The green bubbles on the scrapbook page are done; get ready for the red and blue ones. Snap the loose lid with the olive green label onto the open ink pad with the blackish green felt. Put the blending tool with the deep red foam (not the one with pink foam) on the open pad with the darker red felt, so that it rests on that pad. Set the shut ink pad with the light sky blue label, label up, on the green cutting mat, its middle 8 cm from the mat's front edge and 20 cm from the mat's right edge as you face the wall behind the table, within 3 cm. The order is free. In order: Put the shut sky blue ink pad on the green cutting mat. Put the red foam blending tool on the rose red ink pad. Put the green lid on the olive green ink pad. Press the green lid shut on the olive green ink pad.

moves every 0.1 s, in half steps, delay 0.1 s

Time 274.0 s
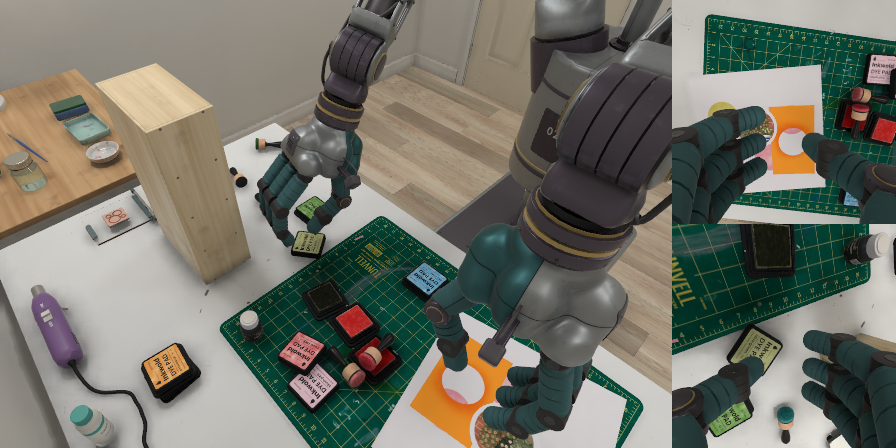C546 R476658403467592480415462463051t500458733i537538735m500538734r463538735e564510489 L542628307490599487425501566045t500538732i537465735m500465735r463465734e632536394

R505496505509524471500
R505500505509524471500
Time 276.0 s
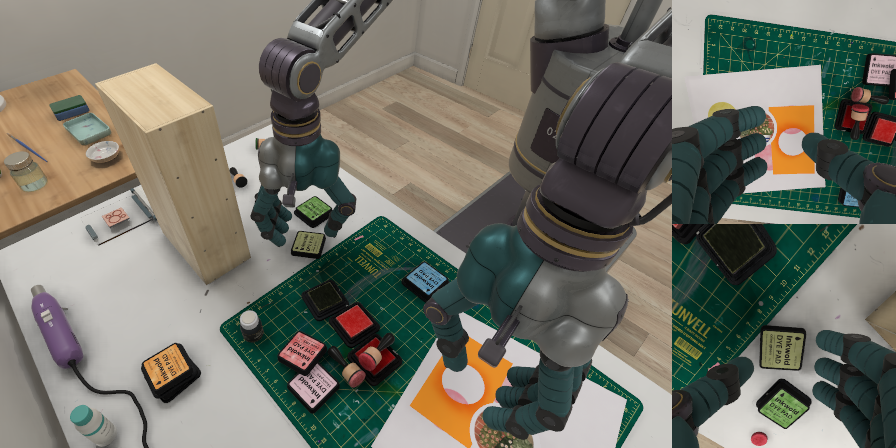C546 R480663405499600500401499515075t500447732i537551735m500551734r463551735e554538481 L542628307490599487425501566045t500538732i537465735m500465735r463465734e632536394

R503532505t500499500i500499500m500499500r500499500
R501530504t500499500
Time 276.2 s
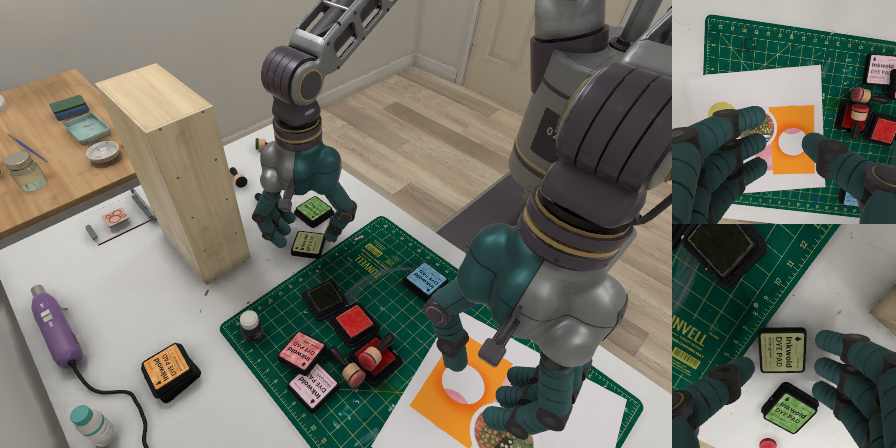C546 R481666405499600500402499521075t500448732i537550735m500551735r463550735e554539480 L542628307490599487425501566045t500538732i537465735m500465735r463465734e632536394

R502524502t500499500m500499500
R502512502
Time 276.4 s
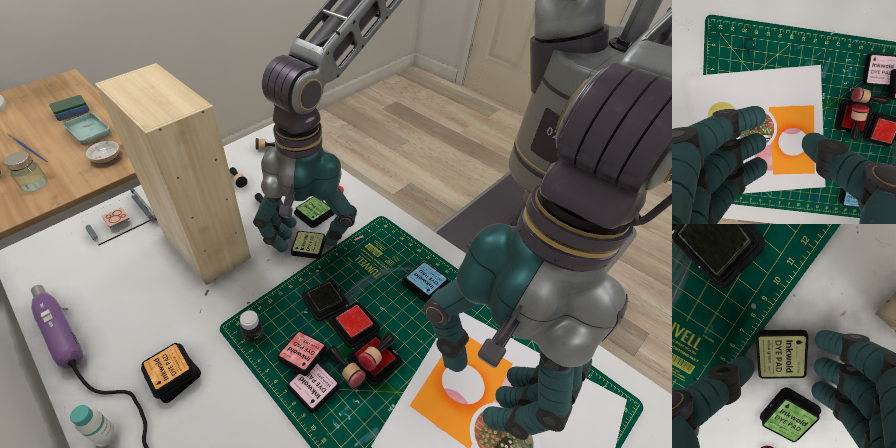C546 R481670406499600500402499521075t500447732i537550735m500551735r463550735e553541480 L542628307490599487425501566045t500538732i537465735m500465735r463465734e632536394

Rt500502500i500497500m500497500r500497500
Rt500508500i500491500m500492500r500491500
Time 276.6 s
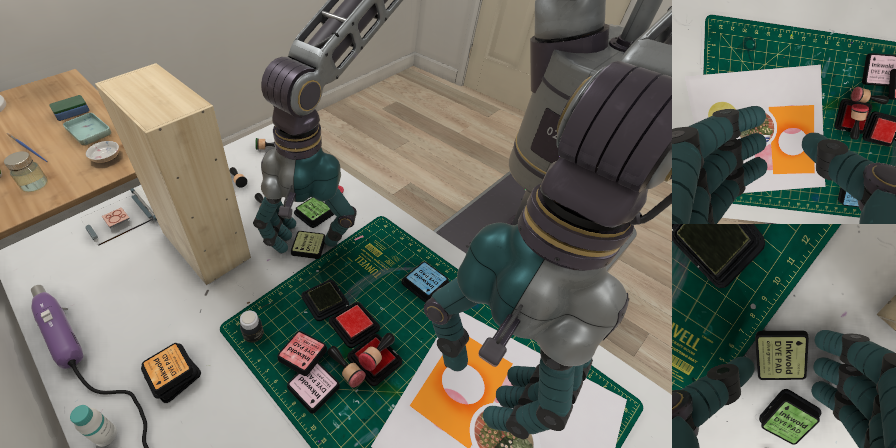C546 R480670406500600500402500521074t500448732i537550735m500550735r463550735e553542480 L542628307489599487425501566045t500538732i537465735m500465735r463465734e632536394

Rt500511500i500488500m500488500r500489500
Rt500511500i500495500m500495500r500494500
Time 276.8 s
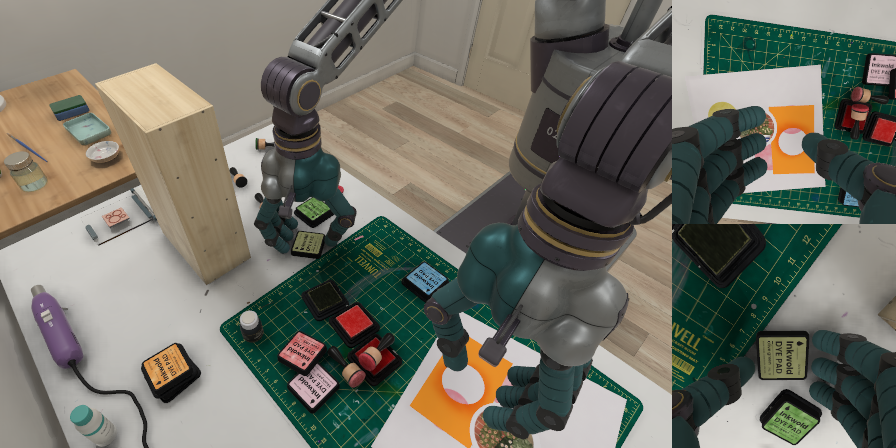C546 R481670406500600500402500521068t500449732i537545735m500546735r463545735e553542480 L542628307489599487425501566045t500538732i537465735m500465735r463465734e632536394

Rt500505500i500495500m500495500r500495500
Rt500502500i500499500m500499500r500500499
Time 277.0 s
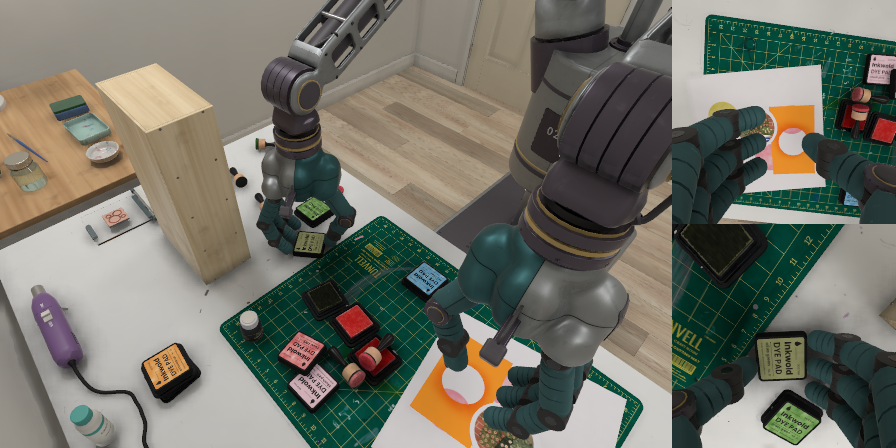C546 R481670405500600499402501521062t500452732i537541735m500542735r463540735e553542480 L542628307489599487425501566045t500538732i537465735m500465735r463465734e632536394

R497502504t500502499r500500499
R500486502t500504499i500498499m500498499r500499499
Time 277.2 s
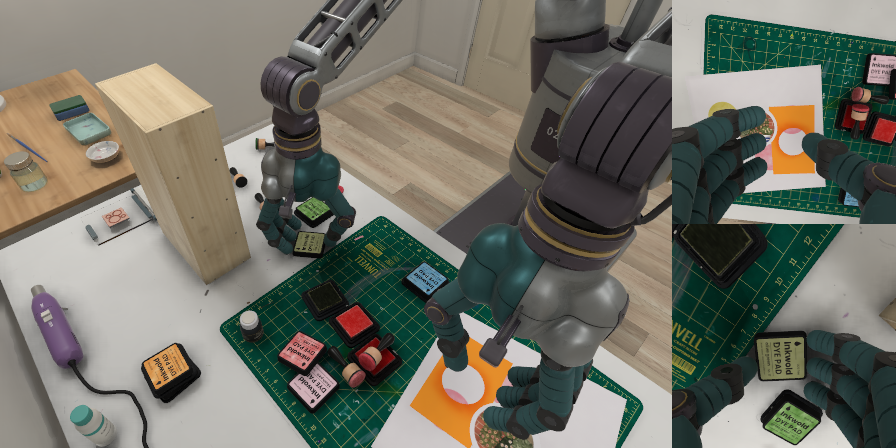C546 R481670405501600499402501521062t500451732i537540735m500542735r463539734e552542480 L542628307489599487425501566045t500538732i537465735m500465735r463465734e632536394

R500466500r500499500
R506450487501492506500
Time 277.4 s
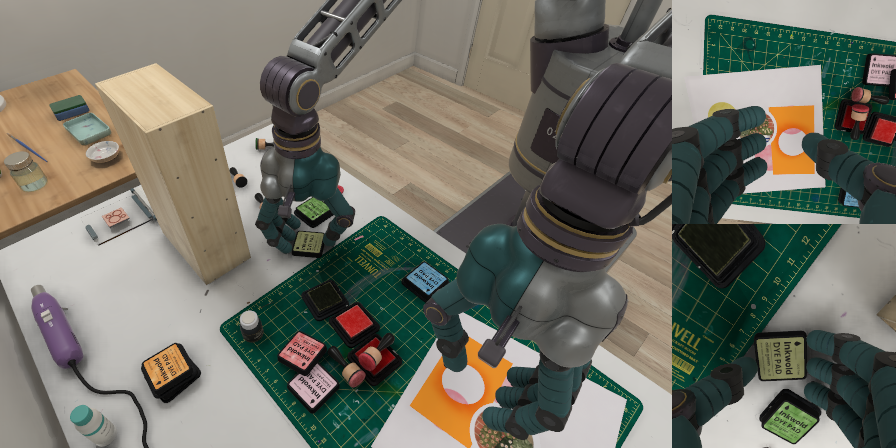C546 R480669405500600500402500521061t500452732i537540735m500541735r463539734e553542480 L542629307490599487425501566045t500538732i537465735m500465735r463465734e632536394

R512448474501484506500
R519466454501474508500
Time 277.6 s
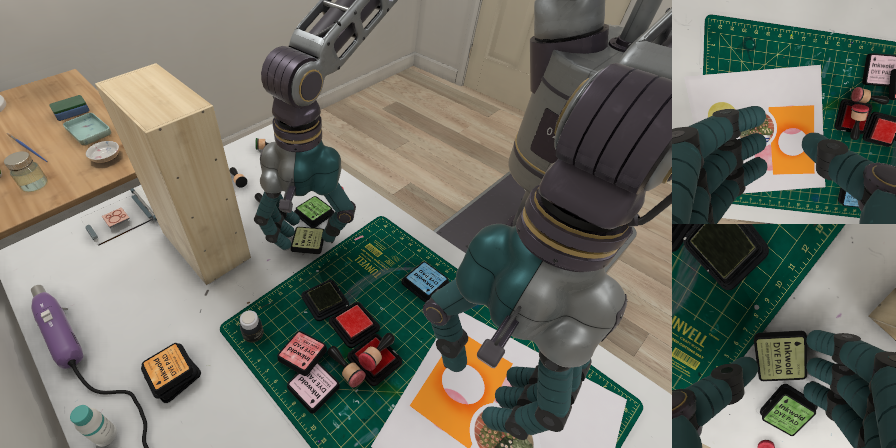C546 R481664404498600499402498518061t500452732i537540734m500542734r463539734e554539480 L542628307490599487425501566045t500538732i537465735m500465735r463465734e632536394

R521486445503468509500
R522496435503464509500 L502498502
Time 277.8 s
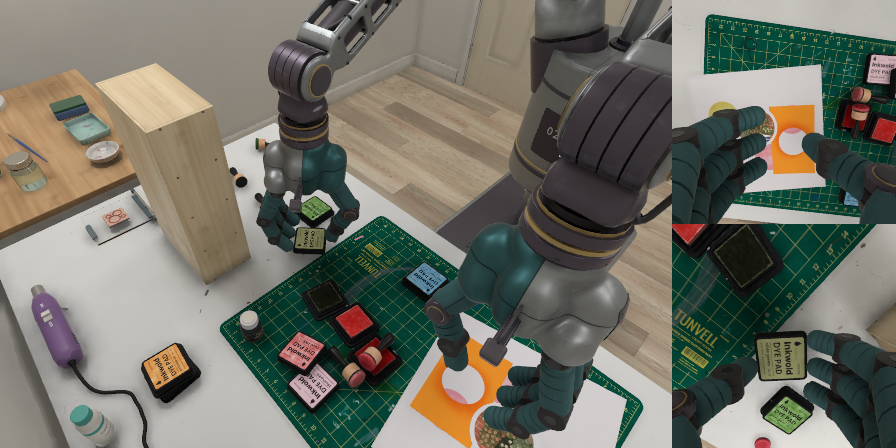C546 R482661399496600499400496508061t500452732i537540734m500542734r463538734e556537479 L542628307490599487425501566045t500538732i537465735m500465735r463465734e633536394

R523498433503464509500
R520494434502464510500
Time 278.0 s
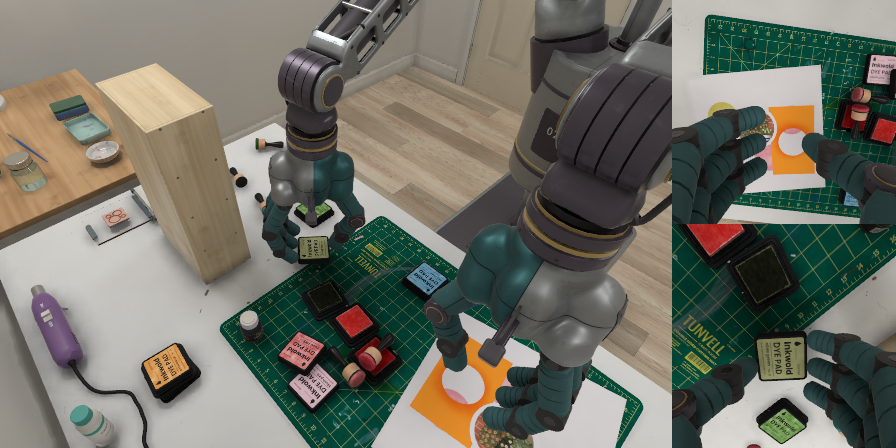C546 R484662393493600500400493495061t500452732i537540734m500542734r463538734e558540475 L542628307490599487425501566045t500538732i537465735m500465735r463465734e632536394

R522494439502464510500
R521494441502464510500
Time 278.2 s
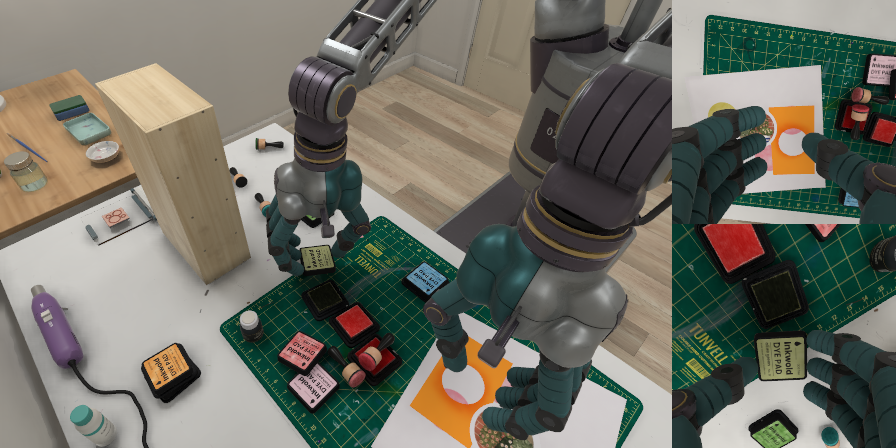C546 R486661386490600500402490483061t500452732i537540734m500542734r463538734e561544470 L542628307489599487425501566045t500538732i537465735m500465735r463465734e632536394

R524496439502466510500
R521496443504468511500
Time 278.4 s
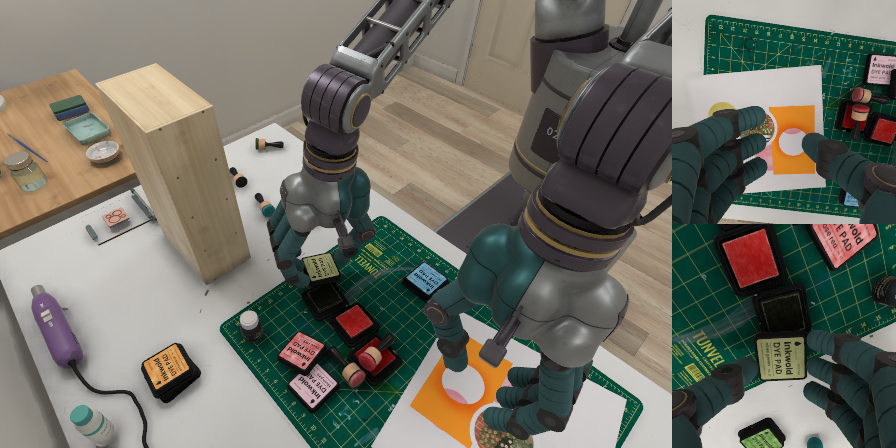C546 R488661380487599500405488470061t500452732i537540734m500542734r463538734e563547467 L542628307489599487425501566045t500538732i537465735m500465735r463465734e633536394

R520498447503470509500
R514504464503478507500
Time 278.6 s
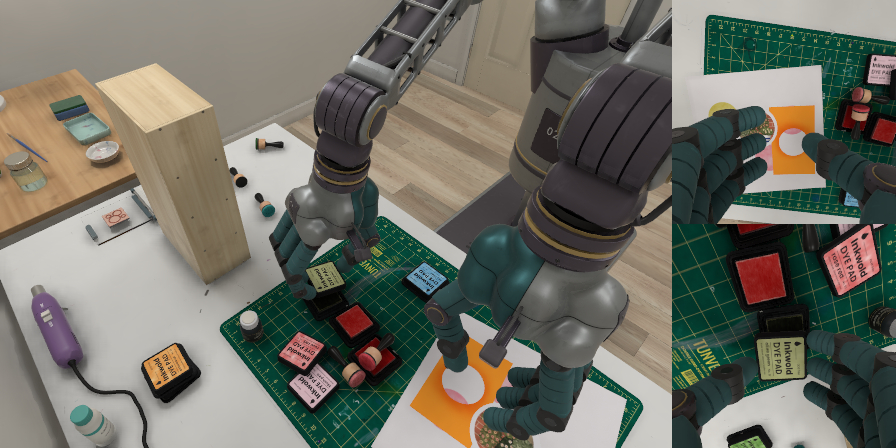C546 R490661374484599500410485459061t500452732i537540734m500542734r463538734e566551463 L542628307489599487425501566045t500538732i537465735m500465735r463465734e633536394

R507510479501486506500
R503508492
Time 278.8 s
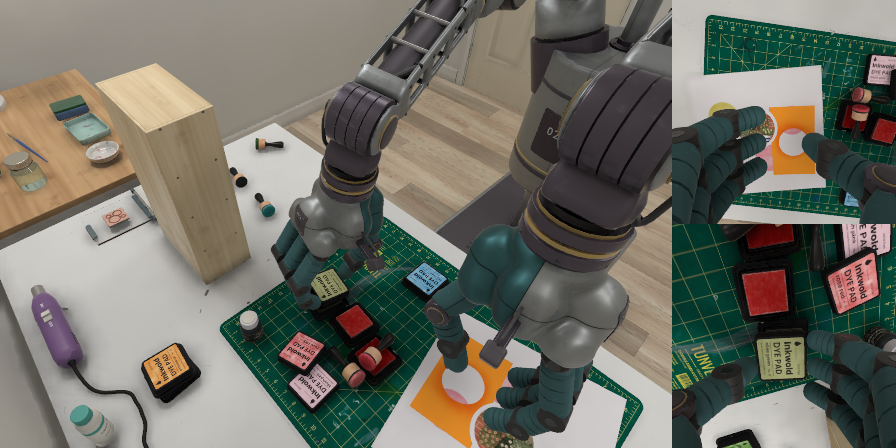C546 R491662370482598500413485453061t500452732i537540734m500542734r463538734e569557460 L542628307489599487425501566045t500538732i537465735m500465735r463465734e633536394

R502500500
hold
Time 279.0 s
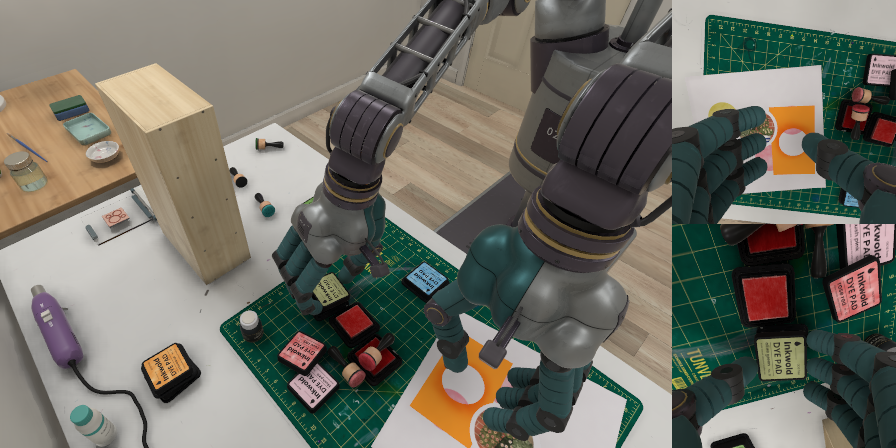C546 R491663369481598500414483451061t500452732i537540734m500542734r463538734e570559458 L542628307489599487425501566045t500538732i537465735m500465735r463465734e633536394

hold
R503496507498500500500
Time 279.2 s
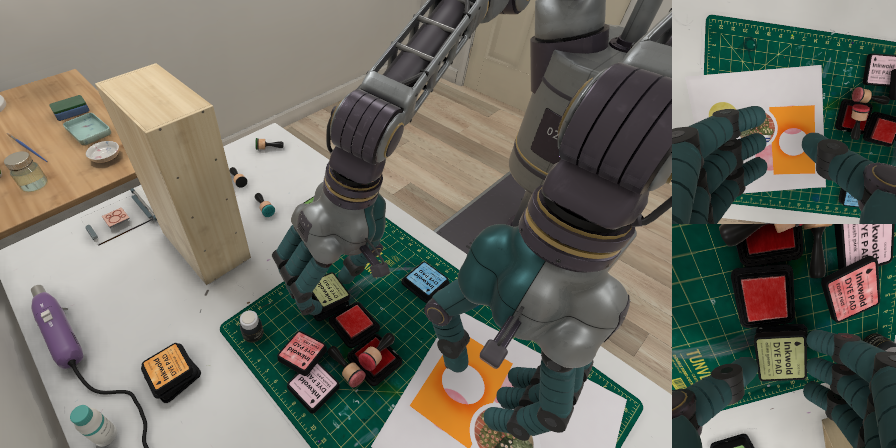C546 R491663369481598500414483451061t500452732i537540734m500542734r463538734e570558458 L542628307489599487425501566045t500538732i537465735m500465735r463465734e633536394

hold
hold
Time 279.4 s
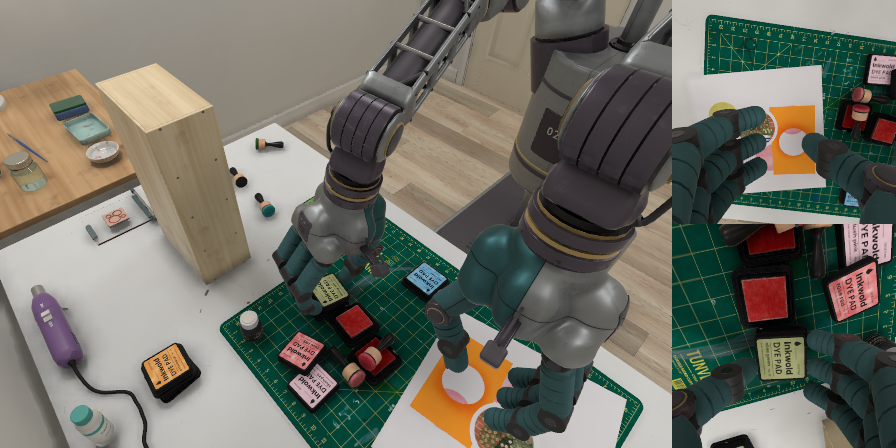C546 R491663369481598499414483451061t500452732i537540734m500542734r463538734e570557459 L542628307489599487425501566045t500538732i537465735m500465735r463465734e633536394

hold
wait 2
R503498509
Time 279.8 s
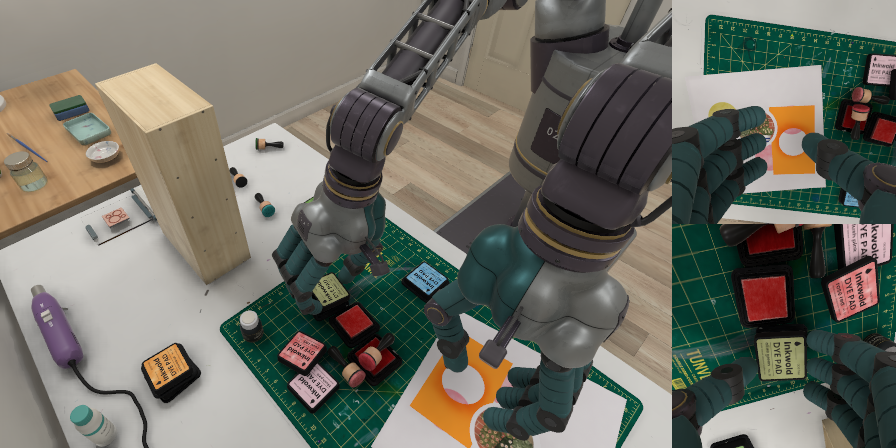C546 R491663369481598499414483451061t500452732i537540734m500542734r463538734e569556459 L542628307489599487425501566045t500538732i537465735m500465735r463465734e632536394

hold
hold
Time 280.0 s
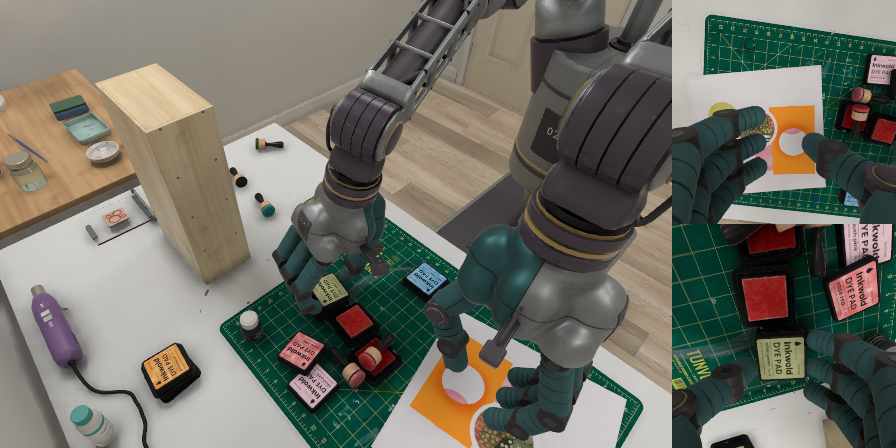C546 R491663370481598499414483451061t500452732i537540734m500542734r463538734e569556459 L542628307489599487425501566045t500538732i537465735m500465735r463465734e632536394

hold
R503502505500506500500
R502508502500510500500
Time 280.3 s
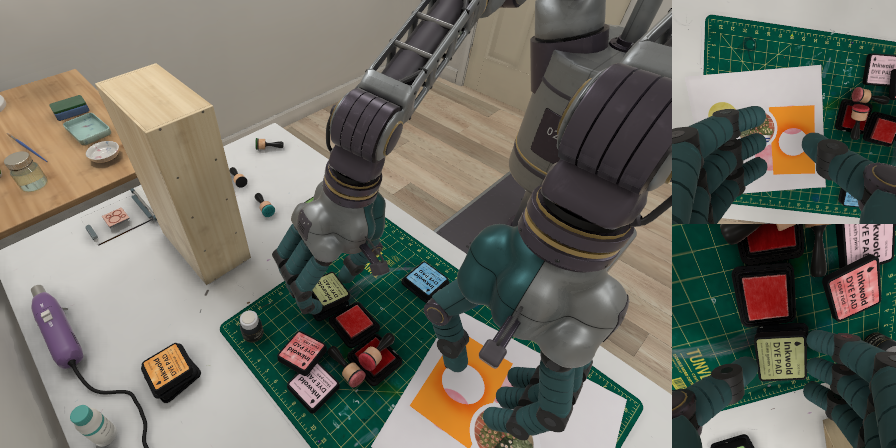C546 R491663370481598499414483451061t500452732i537540734m500542734r463538734e569555459 L542628307489599487425501566045t500538732i537465735m500465735r463465734e632536394

R502512502500510500500
R501510504
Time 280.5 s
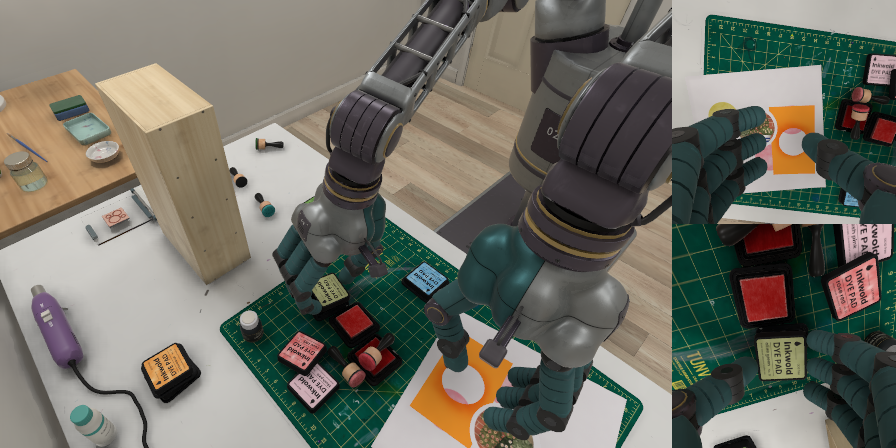C546 R491664369481598500413483454061t500452732i537540734m500542734r463538734e570559458 L542628307489599487425501566045t500538732i537465735m500465735r463465734e632536394

R503506507
R503502507
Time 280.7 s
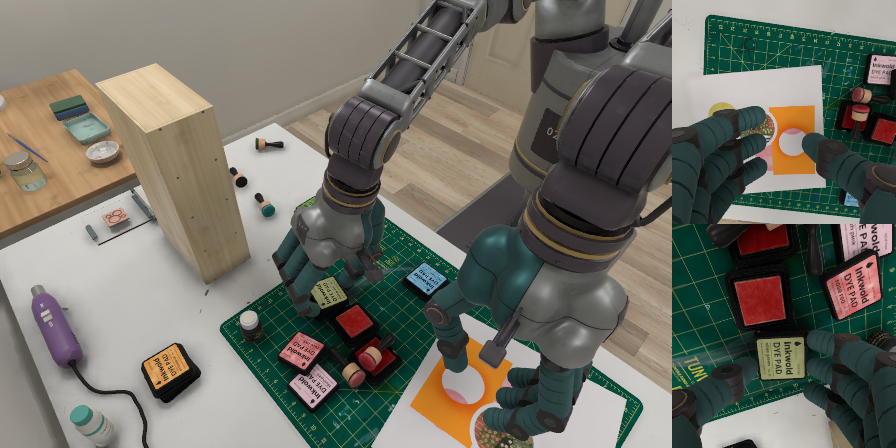C546 R491666369481598501412483456061t500452732i537540734m500542734r463538734e570562458 L542629307490599487425501566045t500538732i537465735m500465735r463465734e632536394

R501498506498498502500
R497498508
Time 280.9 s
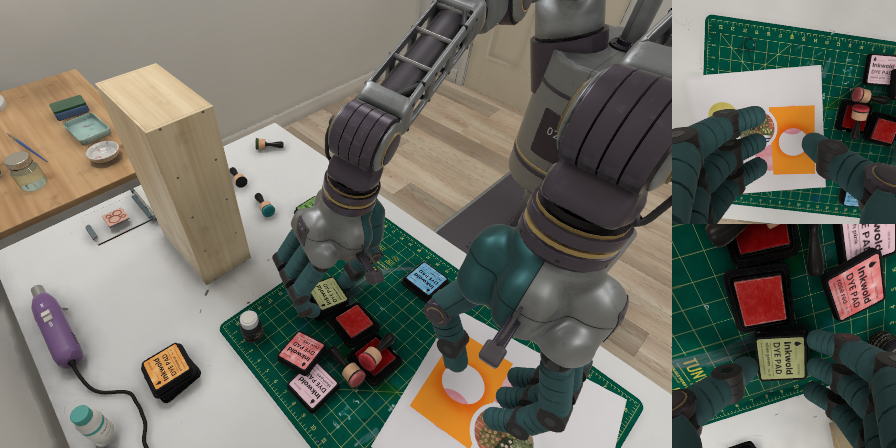C546 R490666369481598501412483456061t500452732i537540734m500542734r463538734e570562458 L542628307489599487425501566045t500538732i537465735m500465735r463465734e633536394

R495494507498500502500
R495496507
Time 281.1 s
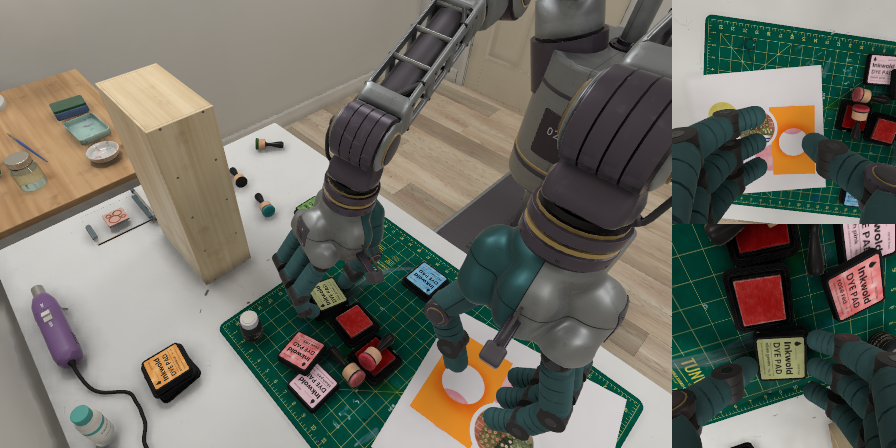C546 R490666369481598500412482456061t500452732i537540734m500542734r463538734e569560458 L542628307489599487425501566045t500538732i537465735m500465735r463465734e632536394

R497496508496500497500
R498498510493500495500
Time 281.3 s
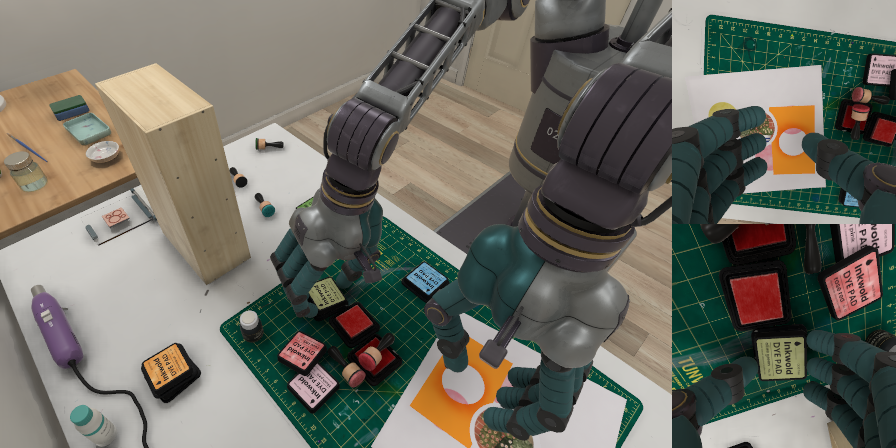C546 R489666369480598500412482456061t500452732i537540734m500542734r463538734e569561458 L542628307489599487425501566045t500538732i537465735m500465735r463465734e633536394

R496498512491500495500
R496500510491500495500
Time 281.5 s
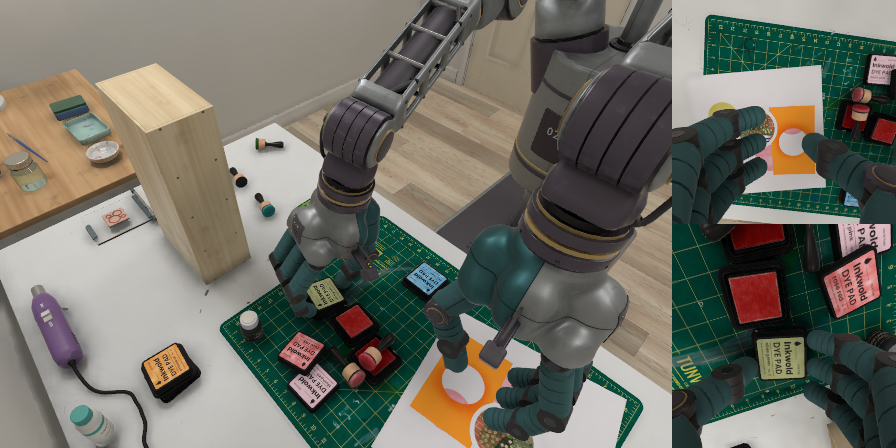C546 R489667370482598498412483456061t500452732i537540734m500542734r463538734e568560460 L542628307489599487425501566045t500538732i537465735m500465735r463465734e632536394

R499498508
R503498507t500503500i500499500m500498500
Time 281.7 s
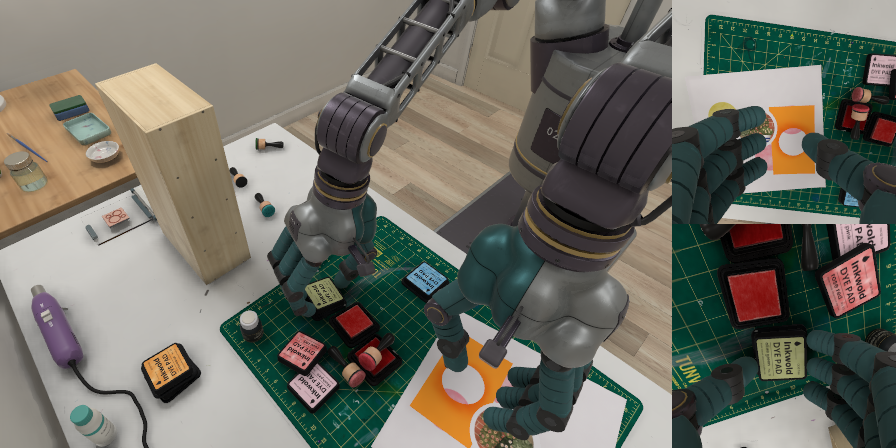C546 R488667370484599495411483457061t500452732i537540734m500542734r463538734e566557462 L542628307489599487425501566045t500538732i537465735m500465735r463465734e633536394

Rt500501500m500499500
Rt500499500i500501500m500501500r500501500
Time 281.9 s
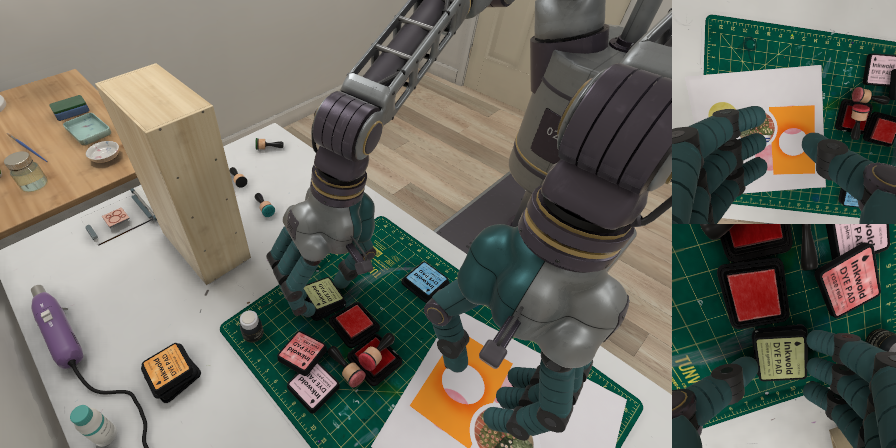C546 R488667370485599494411484457061t500452732i537540734m500542734r463538734e566556462 L542628307490599487425501566045t500538732i537465735m500465735r463465734e633536394

R501496504t500498500i500501500m500501500r500502500
Rt500497500i500502500m500502500r500503500
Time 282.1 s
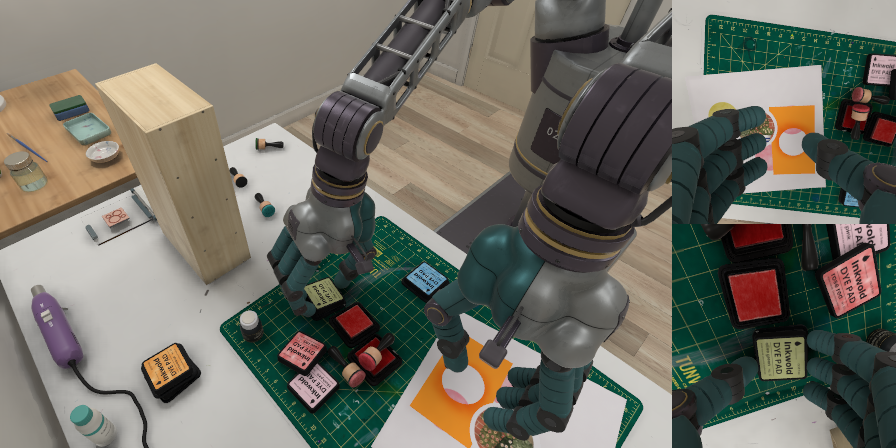C546 R488667370484599494411483457062t500452732i537540735m500542735r463538734e566556462 L542628307489599487425501566045t500538732i537465735m500465735r463465734e632536394

Rt500497500i500503500m500503500r500503500
Rt500493500i500510500m500508500r500510500
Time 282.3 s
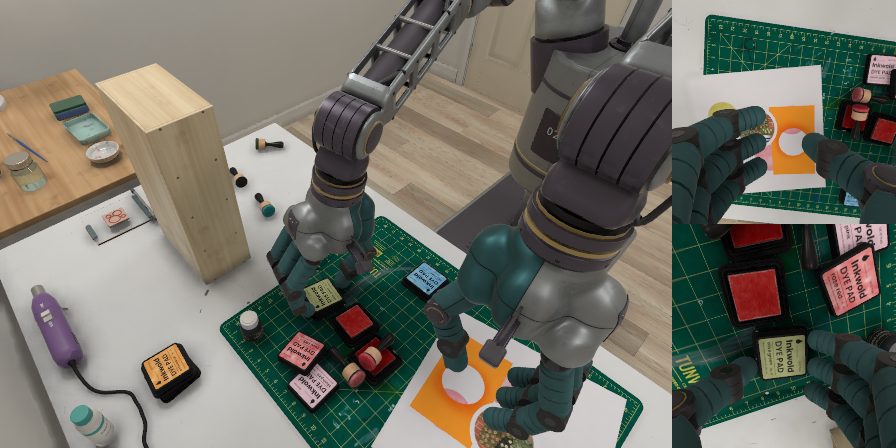C546 R488667370484599494411483457064t500451732i537541735m500543735r463540734e566556462 L542628307489599487425501566045t500538732i537465735m500465735r463465734e632536394

Rt500495500m500508500r500510500
Rt500497500i500507500
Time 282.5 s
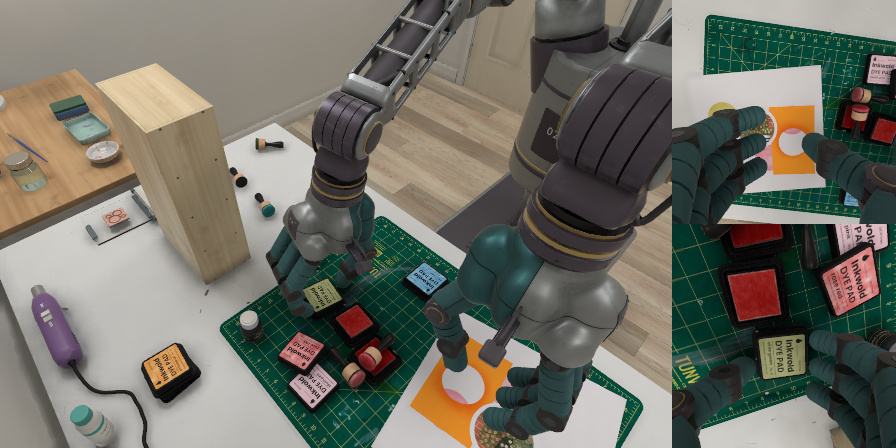C546 R488667370484599494411483457069t500448732i537545735m500546735r463543734e565556462 L542628307489599487425501566045t500538732i537465735m500465735r463465734e632536394

Rr500504500
R503494505
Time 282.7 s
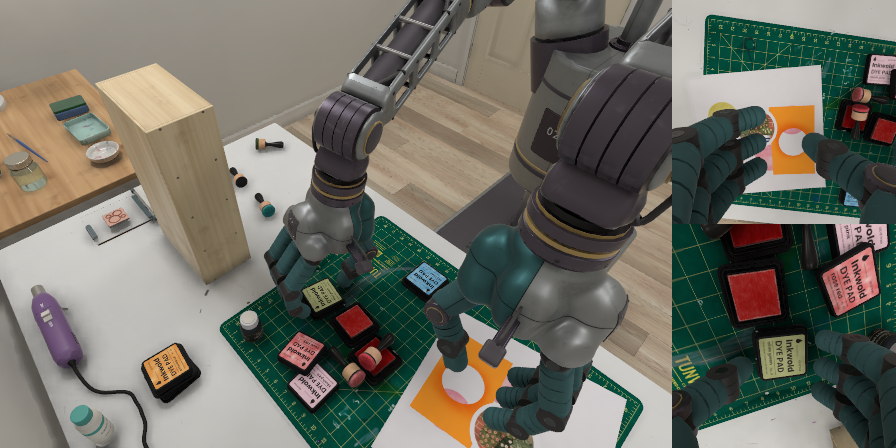C546 R488667370484599494411483457077t500446732i537551735m500551735r463550734e566556462 L542628307489599487425501566045t500538732i537465735m500465735r463465734e632536394

R503480505
R502464502t500503500i500497500m500497500r500498501
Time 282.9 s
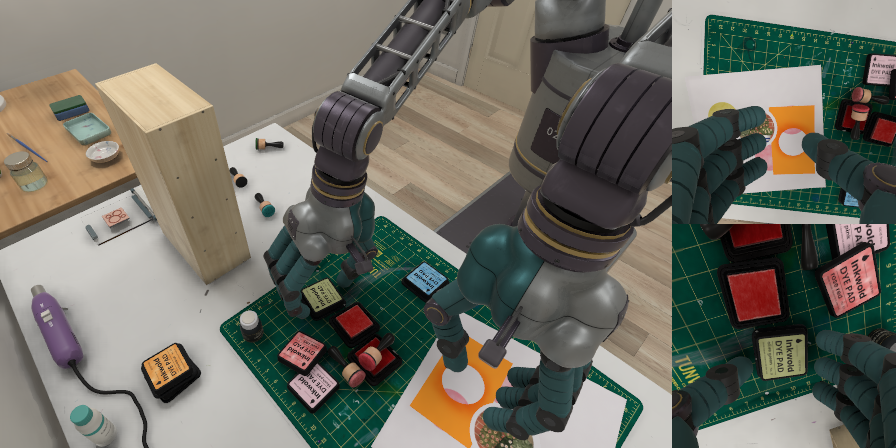C546 R488667370484599494411483457077t500446732i537551735m500551735r463551734e566556462 L542628307489599487425501566045t500538732i537465735m500465735r463465734e632536394

R496456497498500502500t500509500i500491500m500491500r500492501
R495462493495498505500t500512500i500488500m500488500r500488500
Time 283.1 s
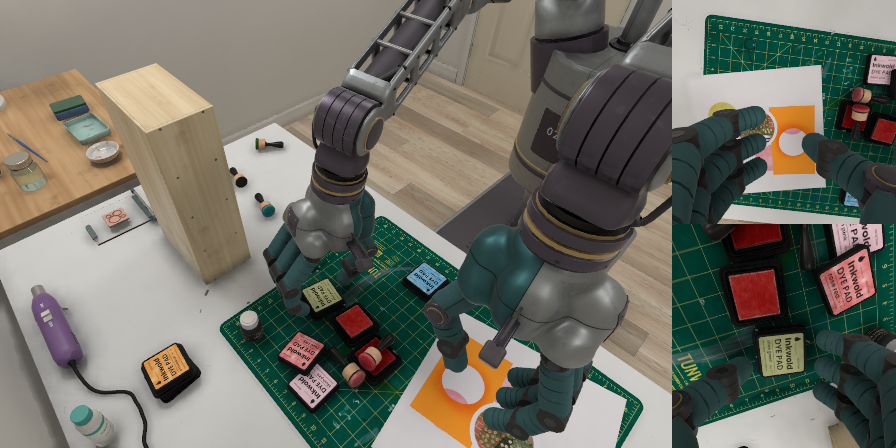C546 R488664370484599494411483457077t500446732i537551735m500551735r463551734e566554463 L542628307490599487425501566045t500538732i537465735m500465735r463465734e632536394

R490478486493496509500t500512500i500488500m500488500r500487500
R485488479490494513500t500512500i500489500m500489500r500488500
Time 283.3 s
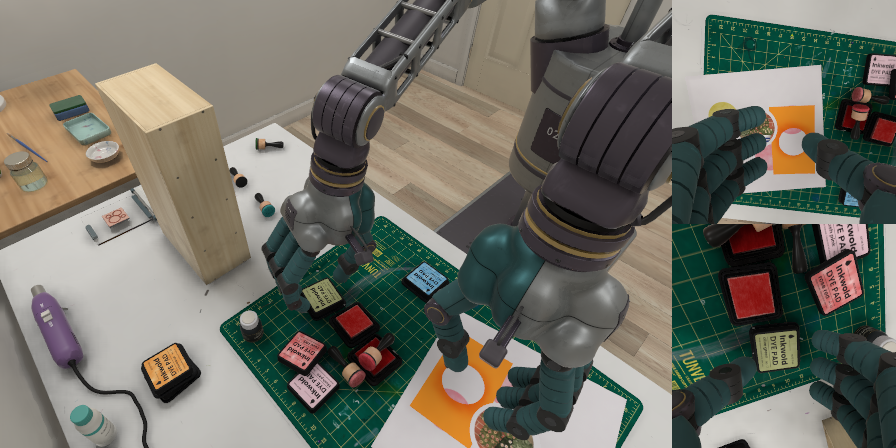C546 R487661369483598493412481457063t500452732i537544735m500544735r463545735e566552463 L542628307489599487425501566045t500538732i537465735m500465735r463465734e633536394

R485496481490494511500t500503500i500498500m500499500r500498500
R488498484493494509500t500501500i500498500m500498500r500498500
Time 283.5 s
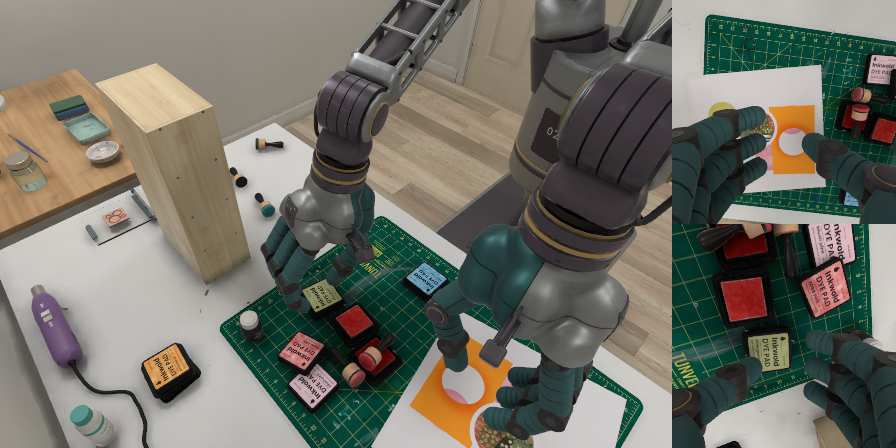C546 R485660367479597489413477456050t500459732i537537735m500537735r463537735e566549463 L542628307489599487425501566045t500538732i537465735m500465735r463465734e632536394

R493494493t500501500i500499500r500499500
R500494498497500504500t500504499i500497499m500497499r500497499
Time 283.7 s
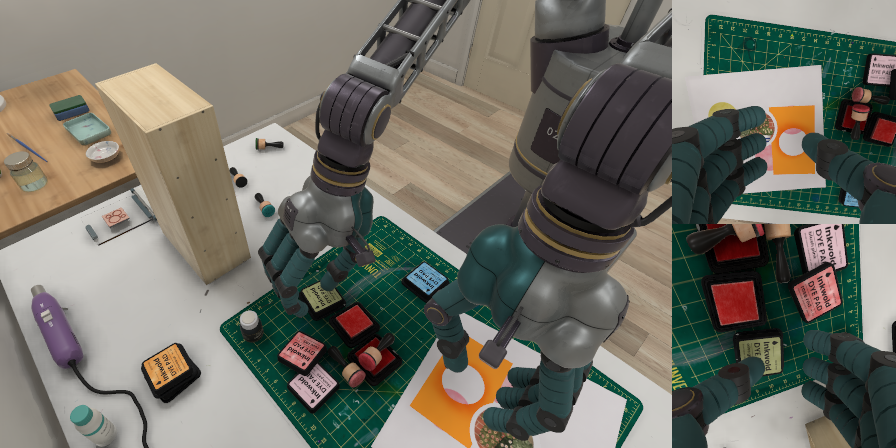C546 R484660365477596487415473455048t500460732i537536735m500537735r463536735e566548464 L542628307490599487425501566045t500538732i537465735m500465735r463465734e632536394

Rt500503500i500498500m500498500r500497500
Ri500499500r500499500
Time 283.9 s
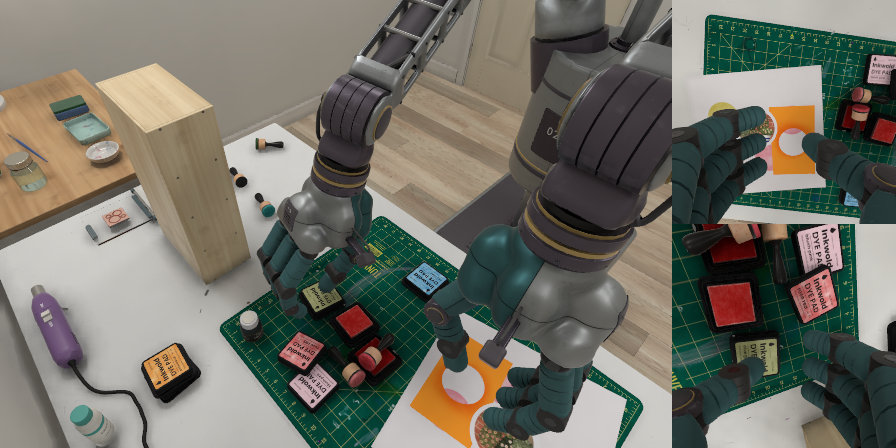C546 R483660364476596486415472455046t500461732i537535735m500536735r463535735e567548464 L542628307490599487425501566045t500538732i537465735m500465735r463465734e632536394

Rt500502500i500499500m500499500r500499500
Rt500501500
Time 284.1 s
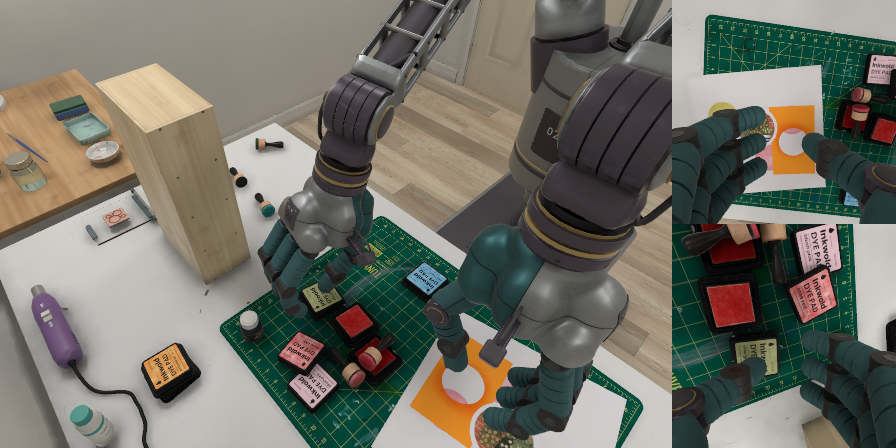C546 R483659364475596486415472455043t500463732i537534735m500535735r463534735e567547464 L542628307489599487425501566045t500538732i537465735m500465735r463465734e632536394

Rt500503500i500498500m500499500r500498500
R500496500t500501500i500499500m500499500r500499500
Rt500502500i500499500r500499500
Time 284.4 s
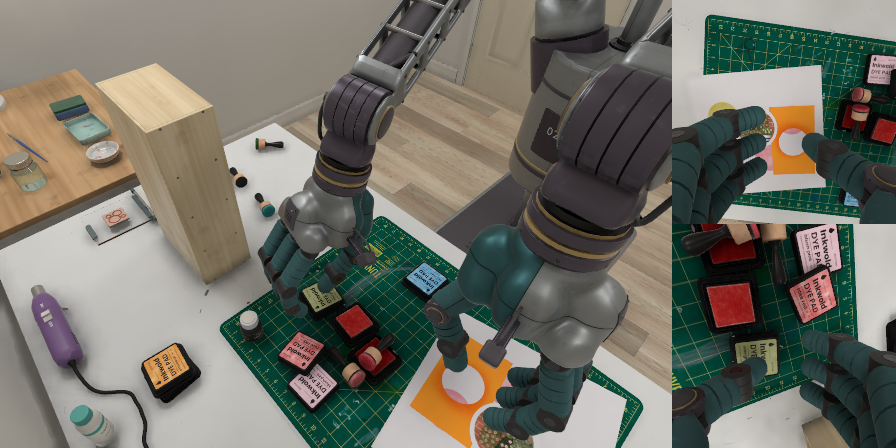C546 R483660364475596486415472455041t500464732i537533734m500534734r463533735e567547464 L542628307490599487425501566045t500538732i537465735m500465735r463465734e632536394

R502498502t500499500m500499500
hold
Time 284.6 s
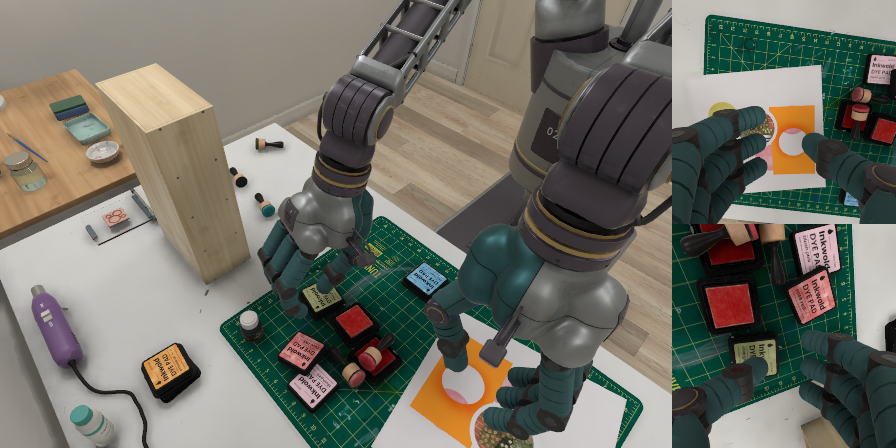C546 R483660363475596486415472455040t500465732i537533734m500534734r463532735e567548463 L542628307489599487425501566045t500538732i537465735m500465735r463465734e632536394

Rt500499500
hold
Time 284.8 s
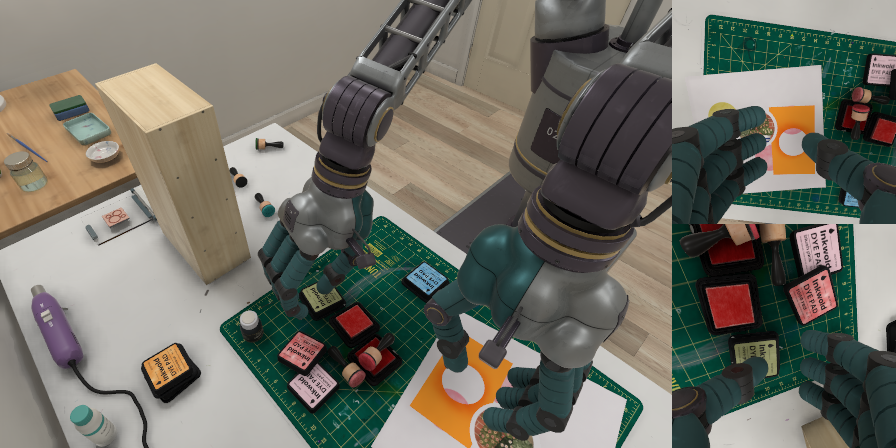C546 R483660363475596486415472455040t500465732i537533734m500533734r463532735e567548463 L542628307490599487425501566045t500538732i537465735m500465735r463465734e632536394

R499502504
R493512507500498502500
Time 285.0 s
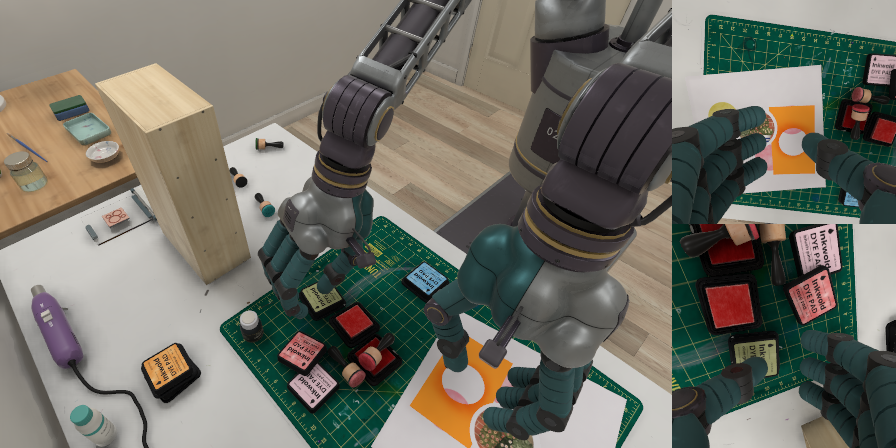C546 R483660363475596486415472455040t500465732i537533734m500533734r463532735e567547463 L542628307489599487425501566045t500538732i537465735m500465735r463465734e632536394

R491518509
R493514507498498502500
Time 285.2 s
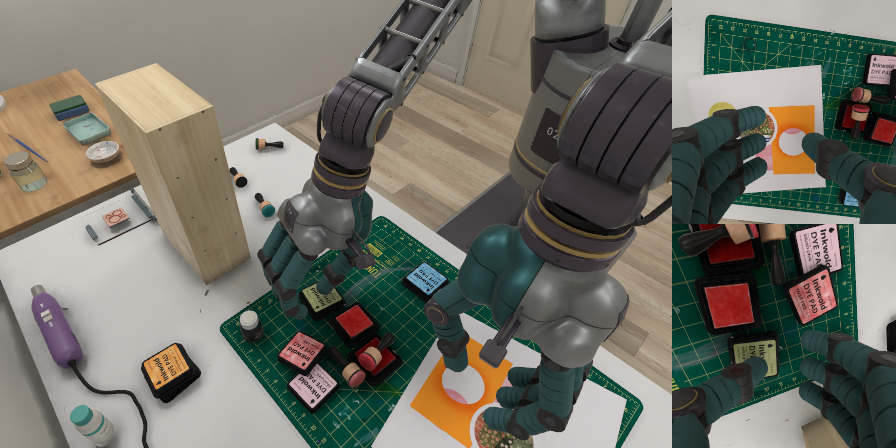C546 R483661364475596486416471455040t500465732i537533734m500533734r463532735e567548463 L542628307489599487425501566045t500538732i537465735m500465735r463465734e632536394

R499508504
R501506504
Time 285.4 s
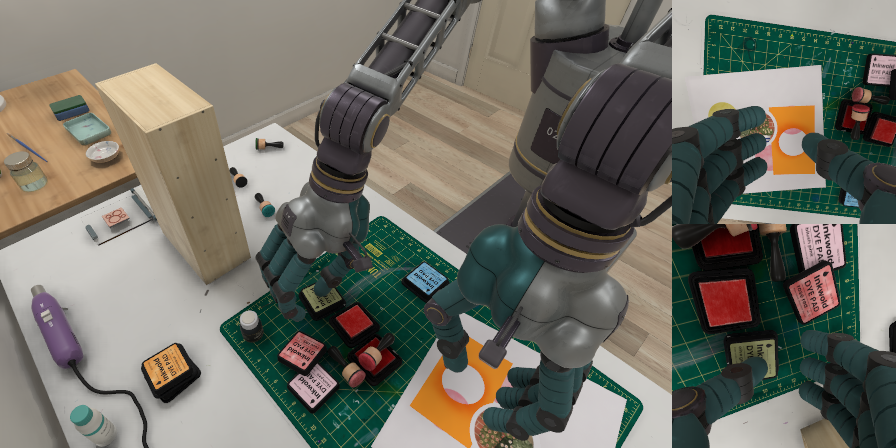C546 R482663364475596485416471454039t500465732i537533734m500533734r463532735e566549464 L542628307489599487425501566045t500538732i537465735m500465735r463465734e633536394

R503510505500500500500
R501508504
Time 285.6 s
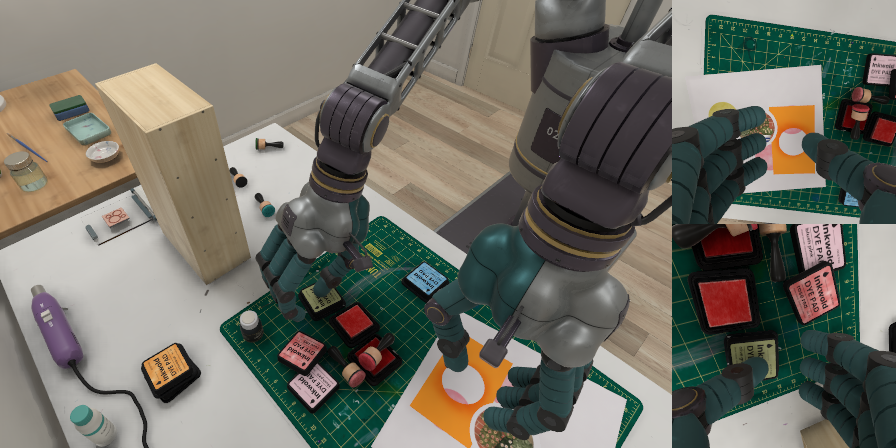C546 R482663364475596485416471454039t500466731i537533734m500533734r463532735e566549464 L542628307489599487425501566045t500538732i537465735m500465735r463465734e633536394

Rt500498501
hold
